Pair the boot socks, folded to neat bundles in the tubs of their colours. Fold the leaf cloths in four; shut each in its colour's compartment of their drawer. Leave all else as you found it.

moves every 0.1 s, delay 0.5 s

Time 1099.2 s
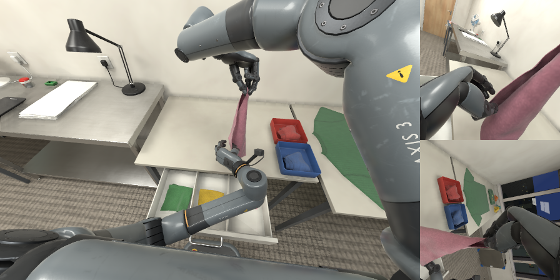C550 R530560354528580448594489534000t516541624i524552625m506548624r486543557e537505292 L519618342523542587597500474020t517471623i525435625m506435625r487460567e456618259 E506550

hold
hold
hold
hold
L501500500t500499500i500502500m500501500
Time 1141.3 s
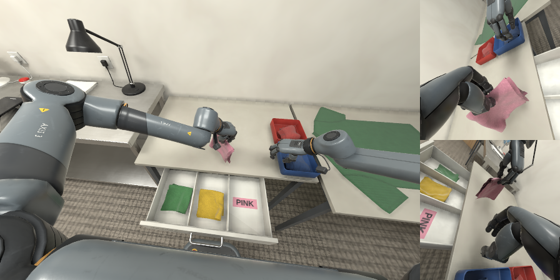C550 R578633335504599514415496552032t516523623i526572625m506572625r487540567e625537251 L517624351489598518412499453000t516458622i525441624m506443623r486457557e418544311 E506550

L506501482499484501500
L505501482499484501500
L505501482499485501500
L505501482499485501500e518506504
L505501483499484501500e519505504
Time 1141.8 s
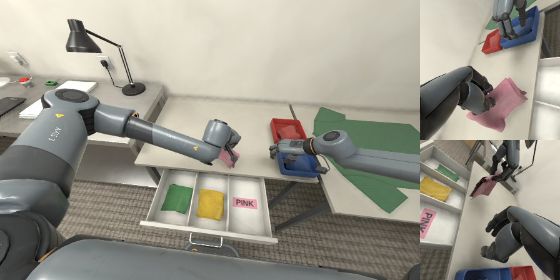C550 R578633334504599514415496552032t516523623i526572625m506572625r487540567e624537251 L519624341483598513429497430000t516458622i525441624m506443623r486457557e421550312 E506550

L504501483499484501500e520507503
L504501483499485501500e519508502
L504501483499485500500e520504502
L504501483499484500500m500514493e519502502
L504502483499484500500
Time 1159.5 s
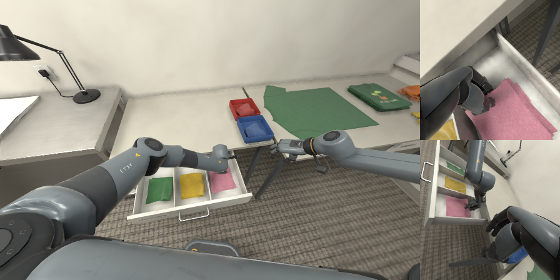C550 R578633335504599515415496552032t516523623i526572625m506572625r487540567e624537250 L515691350508592461518460410000t516459622i525441624m506443624r486457557e454584305 E506550

hold
Li500501500m500501500
hold
hold
L500497501502500500500e500495502
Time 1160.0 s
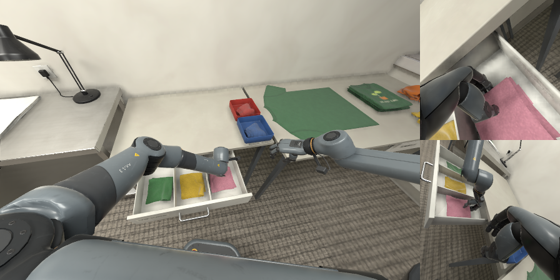C550 R578633335504599515415496552032t516523623i526572625m506572625r487540567e624537250 L515691350507594467519466408030t517477623i526430625m506430625r487460566e452583305 E506550

L500494502504500501500t500501500i500499500m500499500
L500490502506501502500
L500489501507501502500
L500487501507500501500
L500486499506500501500
L501486498504500501500
L500487498504500501500
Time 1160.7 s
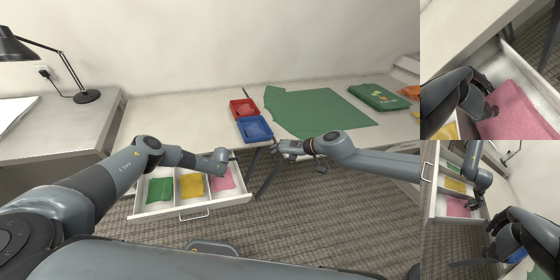C550 R578633335504599515415496552032t516523623i526572625m506572625r487540567e624537251 L514690351506596471519471406030t517476623i526430625m506430625r487460567e452582306 E506550

L500486498504500501500
L501486497503500501500e496490505
L501487496503500501500e497490505
L501489495503500501500
L501491496502500500500
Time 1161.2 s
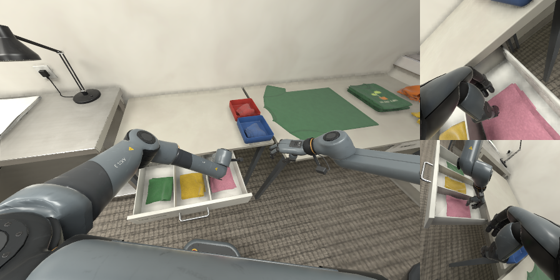C550 R578633335504599515415496552032t516523623i526572625m506572625r487540567e624537251 L515683352504598482519481404031t517477623i526430625m506430625r487460567e449579308 E506550

L500493498502500500500
L500496498
L500499499
hold
hold
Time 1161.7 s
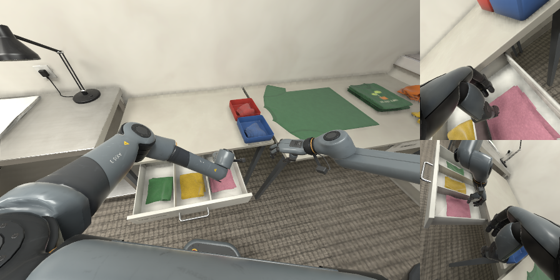C550 R578633335504599515415496552032t516523623i526572625m506572625r487540567e624537250 L515675350502599488519488403031t517477623i526430625m506430625r487460567e446574310 E506550

L499493496501500500500
L496484492503500500500
L494476489505500500500
L492472485506500500500e485482505
L491474482506500500500
L490480481506500500500
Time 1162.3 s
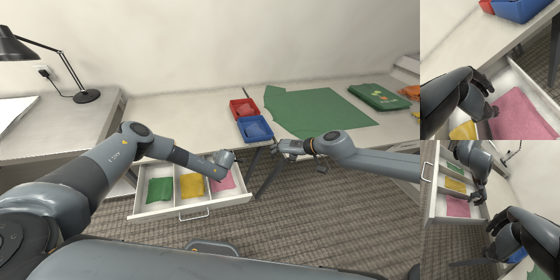C550 R578633335504599515415496552032t516523623i526572625m506572625r487540567e624537250 L515674349502599490519490402031t517477623i526430625m506430625r487460567e445573311 E506550

L490487480506500500500
L488491478506501500500
L486495475506501500500
L485496473507500500500e491501498
L485496471507500500500
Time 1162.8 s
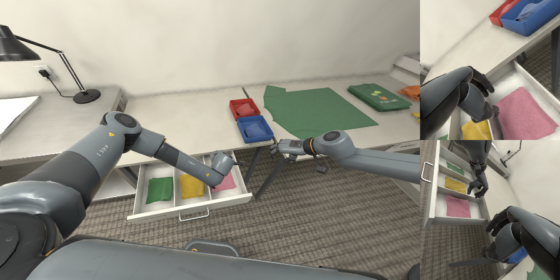C550 R578633335504599515415496552032t516523623i526572625m506572625r487540567e624537251 L511661342503600500519499402031t517477623i526430625m506430625r487460567e438567313 E506550

L484496471506500500500
L483497470506500500500
L483498470506500500500
L484499470506500500500e489519489
L486500470507500500500e487526485
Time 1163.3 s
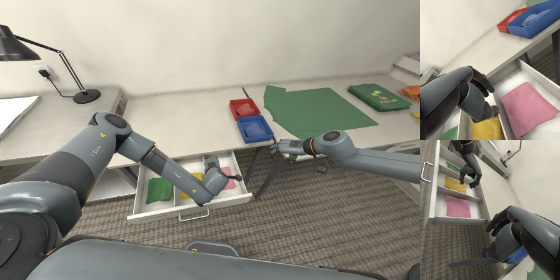C550 R578633335504599515415496552032t516523623i526572625m506572625r487540567e624537251 L504657329503599512518512402031t517477623i526430625m506430625r487460567e432566312 E506550

L487502470507500501500e486531481
L487504469506500501500e485533477
L487506469506501501500e485533474
L487507469507501500500e486532471
L487508469507500500500e487531469
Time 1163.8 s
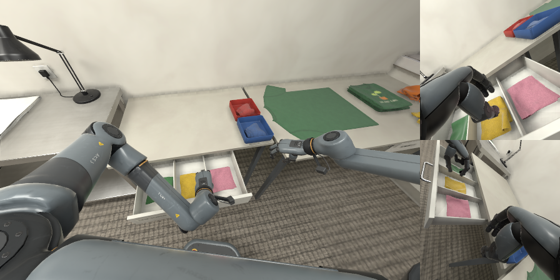C550 R578633335504599515415496552032t516523623i526572625m506572625r487540567e624537250 L496655314504597524518523404031t517477623i526430625m506430625r487460567e426572308 E506550

L487509470507500501500e487528467
L487511471507501501500e487526465
L487512472507501500500e488522465
L487513473507500500500e489520465
L487514474507500500500e489518463
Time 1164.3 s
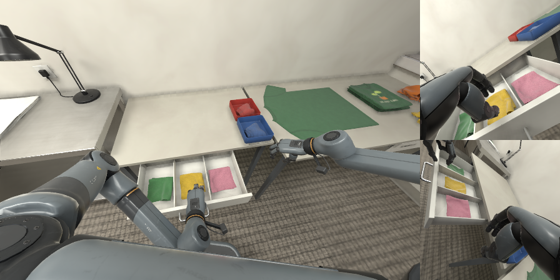C550 R578633335504599515415496552032t516523623i526572625m506572625r487540567e624537250 L489657298504593536517534408031t517477623i526430625m506430625r487460567e418588296 E506550

L487517475507501501500e490515462
L487521476507501501500e492513462
L490524481506500500500e497512467
L494525488505500500500e500511472
L497523499503500500500e500507479
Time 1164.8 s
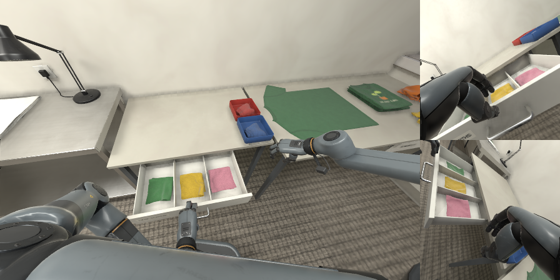C550 R578633335504599515415496552032t516523623i526572625m506572625r487540567e624537250 L482663283503588547517546413031t517477623i526430625m506430625r487460567e411601278 E506550

L499520508e499504485
L500516512e499502489
L501511511e498501491
L501506507e499500494
hold
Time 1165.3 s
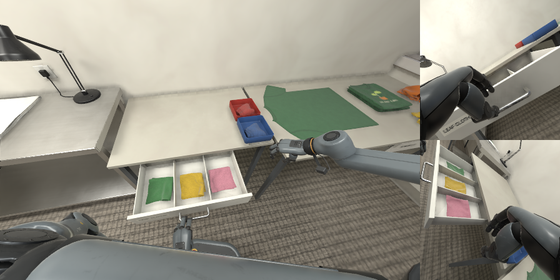C550 R578633335504599515415496552032t516523623i526572625m506572625r487540567e624537251 L477674274503582557515556419031t517477623i526430625m506430625r487460567e408609259 E506550

hold
hold
L500502502
L500505504e500501496
L501507505501501500500e501502496
